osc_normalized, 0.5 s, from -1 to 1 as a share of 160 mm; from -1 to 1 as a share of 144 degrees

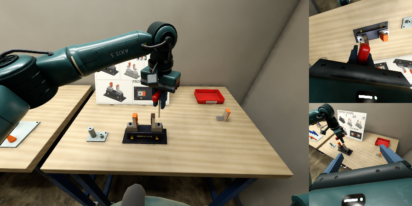R 263 -338 381, 82 36 -45, 44 -89 10, 110. L 447 -73 192, -1 0 -100, 58 82 -1, 17. Base. Head -8 39. Camera 114 -12 469, 77 -10 -63, -13 -99 0

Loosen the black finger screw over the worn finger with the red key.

[0.000, 0.000, 0.000, 0.000, 0.000, 0.000, -1.00, -0.004, 0.000, -0.136, 0.002, 0.001, -0.042, 0.99, 0.000, 0.000, 0.000, 0.000, 0.000]
